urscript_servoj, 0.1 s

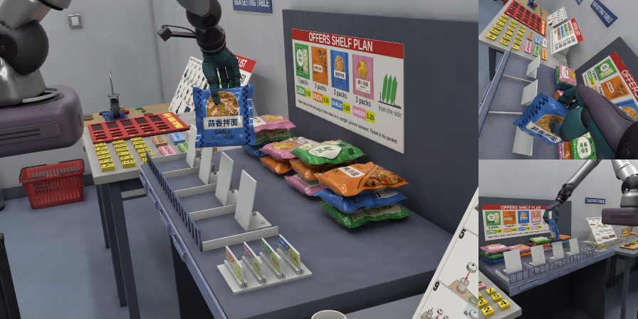R joints 20 39 42 111 10 14 -64, 485 191 252, 1 -3 -100, 45 89 -3, 30, tips 15 28 124, 21 72 125, 4 73 125, -13 74 121, -28 76 109. Torso joints 889. Base. Camera 125 -1167 527, 27 92 -30, 95 -31 -8
servoj([0.3577, 0.6833, 0.7318, 1.9454, 0.1788, 0.2462, -1.1179])
rq_move(176)
set_thumb([0.015, 0.028, 0.124])
set_index([0.021, 0.072, 0.125])
set_middle([0.004, 0.073, 0.125])
set_ring([-0.013, 0.074, 0.121])
set_little([-0.028, 0.076, 0.109])
set_torso([0.889])
set_base([0.000, 0.000, 0.0000])

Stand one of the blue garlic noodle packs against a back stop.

servoj([0.3405, 0.6216, 0.7107, 2.1128, 0.3094, -0.0673, -0.9641])
rq_move(216)
set_thumb([0.016, 0.057, 0.113])
set_index([0.020, 0.053, 0.120])
set_middle([0.004, 0.067, 0.123])
set_ring([-0.012, 0.072, 0.121])
set_little([-0.028, 0.074, 0.109])
